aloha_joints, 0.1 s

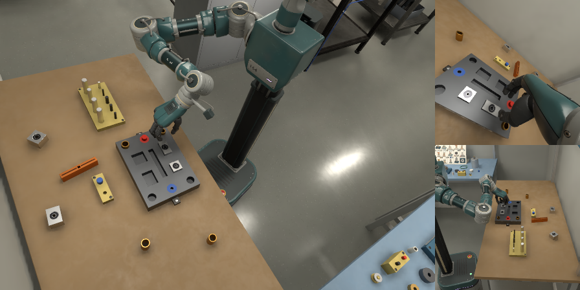R joints 70 39 -76 125 41 -103 92, 486 -70 135, 0 0 -100, 96 -27 0, 36, tips 15 21 124, 23 72 125, 6 72 125, -10 39 65, -22 40 58. Torso joints 731. Base. Camera 930 325 980, -53 -24 -81, -65 73 21
[1.230, 0.685, -1.335, 2.184, 0.708, -1.794, 1.599, 0.38, 0.015, 0.021, 0.124, 0.023, 0.072, 0.125, 0.006, 0.072, 0.125, -0.010, 0.039, 0.065, -0.022, 0.040, 0.058, 0.731, 0.000, 0.000, 0.000]

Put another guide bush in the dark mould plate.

[1.230, 0.685, -1.335, 2.184, 0.707, -1.794, 1.599, 0.38, 0.015, 0.021, 0.124, 0.023, 0.072, 0.125, 0.006, 0.072, 0.125, -0.010, 0.040, 0.066, -0.021, 0.039, 0.060, 0.731, 0.000, -0.001, 0.003]
